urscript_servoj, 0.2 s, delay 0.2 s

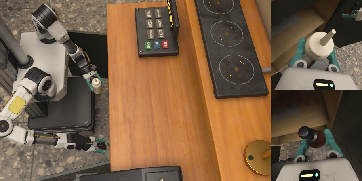R joints 123 79 55 125 59 -6 21, 339 -447 606, 77 -1 -64, 0 -100 1, 38. L joints -67 33 -21 143 -14 -51 15, 319 -119 678, 47 -67 -57, -82 -57 0, 57. Torso joints 432. Camera 492 -832 2013, 3 45 -89, 100 -7 0
servoj([2.1550, 1.3782, 0.9642, 2.1844, 1.0235, -0.0968, 0.3613]) # right
rq_move(120) # right
servoj([-1.1644, 0.5717, -0.3621, 2.4972, -0.2516, -0.8960, 0.2627]) # left
rq_move(52) # left
set_torso([0.432])

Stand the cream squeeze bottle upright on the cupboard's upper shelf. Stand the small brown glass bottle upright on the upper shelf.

servoj([2.1547, 1.3690, 0.9660, 2.1907, 1.0015, -0.0948, 0.3905]) # right
rq_move(154) # right
servoj([-1.1675, 0.5606, -0.3653, 2.4996, -0.2539, -0.8875, 0.2634]) # left
rq_move(72) # left
set_torso([0.416])
